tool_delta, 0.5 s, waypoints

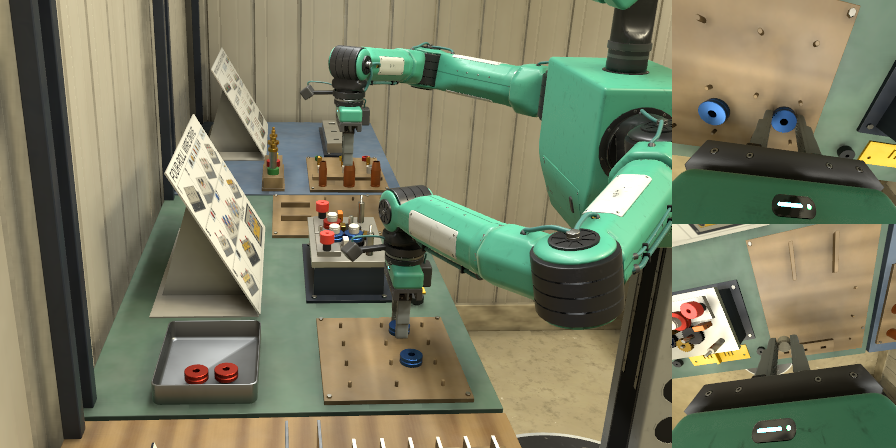R 37 472 1620, 0 100 0, -8 0 100, 19. L 123 619 1135, 0 100 0, -7 0 100, 34. Base. Camera 633, 1 36 93, 100 -3 0

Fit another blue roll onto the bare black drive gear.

R500500500500500501481 L504519417500500499467 B500500500
